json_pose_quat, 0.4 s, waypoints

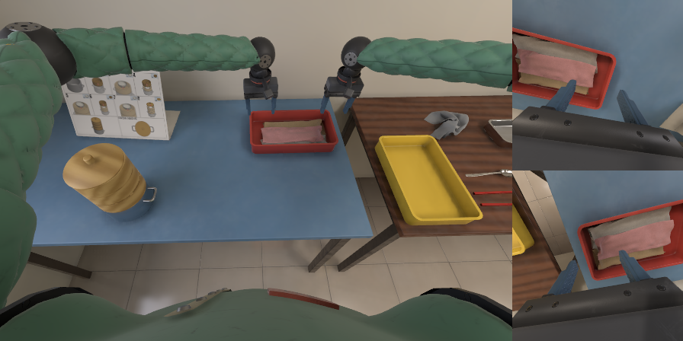R 795 -287 191, 1 4 -100, -4 100 4, 76. L 787 -19 194, 1 -3 -100, -4 100 -3, 76. Base. Head 0 55. Camera 138 -3 752, 57 0 -82, 0 -100 0
{"right": {"position": [0.795, -0.287, 0.191], "rotation": [0.004, -0.018, 1.000, 0.019], "gripper": 0.076}, "left": {"position": [0.787, -0.019, 0.194], "rotation": [0.003, -0.021, 1.000, -0.016], "gripper": 0.076}, "base": [0.000, 0.000, 0.000], "head": [0.002, 0.959]}

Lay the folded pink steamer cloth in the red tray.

{"right": {"position": [0.726, -0.285, 0.229], "rotation": [0.002, -0.019, 1.000, 0.020], "gripper": 0.093}, "left": {"position": [0.723, -0.012, 0.232], "rotation": [0.000, -0.021, 1.000, -0.015], "gripper": 0.093}}
